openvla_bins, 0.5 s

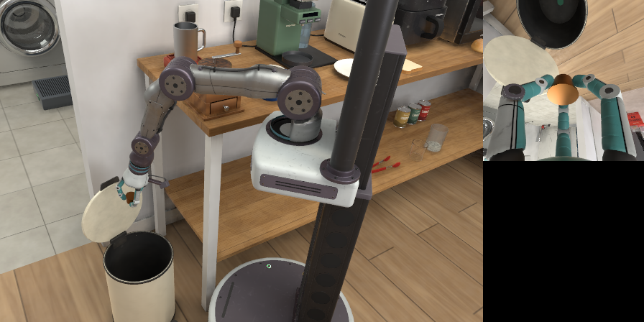R -343 116 1309, -34 74 58, -52 37 -77, 26, tips 0 -21 122, 17 10 122, -15 9 122. Camera 1530, 7 -81 -58

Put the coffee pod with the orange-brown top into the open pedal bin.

125 161 152 128 128 128 23 128 128 128 128 127 129 128 128 128
